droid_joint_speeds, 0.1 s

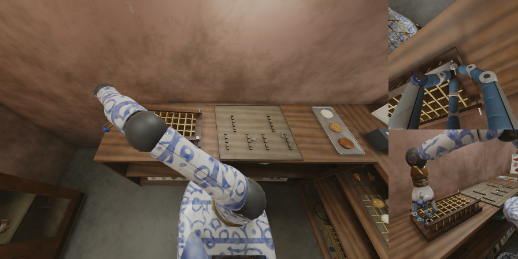R joints -69 53 -28 63 24 69 14, 404 485 117, 0 0 -100, 88 47 0, 15, tips 0 -14 144, 24 7 148, -7 5 141. Torso joints 497. Base. Head 0 57. Camera 10 151 727, 54 0 -84, 0 -100 0

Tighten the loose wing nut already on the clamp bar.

[-0.02, -0.30, 0.02, 0.51, -0.08, -0.22, -0.34, 0.83, 0.000, -0.018, 0.007, -0.011, 0.009, -0.005, -0.024, 0.008, 0.009, 0.001, 0.000, 0.000, 0.00, 0.00, 0.00]
